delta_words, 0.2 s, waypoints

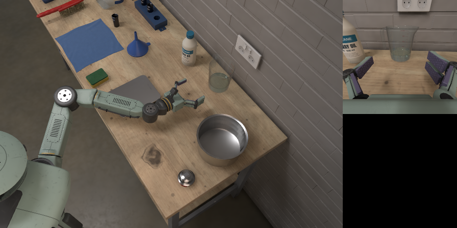R 101 1211 865, 81 10 58, 59 0 -81, 120. Camera 2198, 0 86 52, 100 1 0

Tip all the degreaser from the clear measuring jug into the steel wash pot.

R right 17 down 8 away 10 tipaway 0 open 1
